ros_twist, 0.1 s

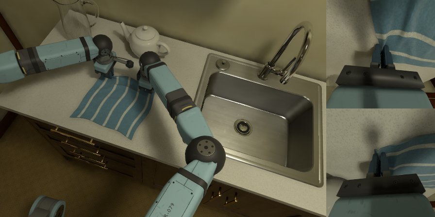R 752 -149 16, 0 0 -100, -100 5 0, 6. L 763 39 16, 1 0 -100, -100 4 -1, 7. Camera 232 -321 840, 48 9 -87, 31 -95 7

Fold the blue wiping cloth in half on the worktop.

right_twist: {linear: {x: 0.000, y: 0.000, z: 0.000}, angular: {x: 0.00, y: 0.00, z: 0.00}}
right_gripper: {position: 0.000}
left_twist: {linear: {x: 0.000, y: 0.000, z: 0.000}, angular: {x: 0.00, y: 0.00, z: 0.00}}
left_gripper: {position: 0.005}
